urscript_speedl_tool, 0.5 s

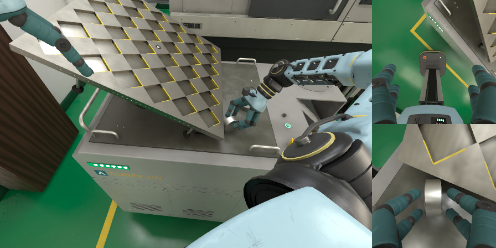R 184 514 449, -58 79 -21, -34 0 94, 39, tips 19 -27 131, 19 27 131, -19 27 131, -19 -27 131. L -214 154 211, 0 100 0, 77 0 63, 112, tips 19 66 131, 19 -66 131, -19 -66 131, -19 66 131. Camera 1443, 0 77 64, 100 0 0

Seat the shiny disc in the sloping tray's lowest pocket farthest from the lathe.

speedl(in_tool([0.000, 0.000, 0.002, 0.01, 0.00, 0.00]), a=5) # right
rq_move(212) # right
set_thumb([0.000, 0.024, 0.000]) # right
set_index([0.000, -0.025, 0.000]) # right
set_middle([0.000, -0.024, 0.000]) # right
set_ring([0.000, 0.024, 0.000]) # right
speedl(in_tool([0.000, 0.000, 0.000, 0.00, 0.00, 0.00]), a=5) # left
rq_move(0) # left
set_thumb([0.000, 0.000, 0.000]) # left
set_index([0.000, 0.000, 0.000]) # left
set_middle([0.000, 0.000, 0.000]) # left
set_ring([0.000, 0.000, 0.000]) # left
